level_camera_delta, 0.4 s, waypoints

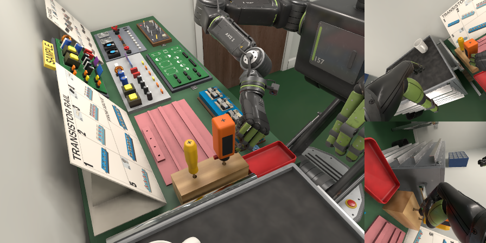R 86 516 447, -62 71 -34, 43 -6 -90, 0, tips 21 44 80, 17 47 124, 6 44 75, -10 40 66, -22 38 60. L 245 307 293, 0 100 0, 87 0 49, 96, tips 15 12 123, 21 -106 124, 4 -106 125, -13 -107 122, -28 -104 102. Base. Camera 1431, -7 68 73, 100 10 0

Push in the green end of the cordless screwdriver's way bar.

R496501499500500500500t500500500i500501501m500500500r500500501l500500500 L500500500500500500500 B500500500
